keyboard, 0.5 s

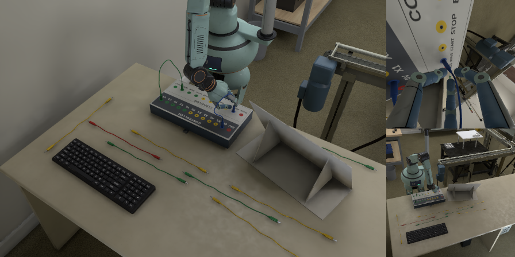R 162 1040 1168, 63 76 15, 70 -64 32, 17, tips 0 -16 147, 14 8 147, -14 9 147. Base. Camera 1147, 0 71 70, 100 0 0

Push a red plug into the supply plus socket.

> a59 r50 s7 k1 e3 j4 x1
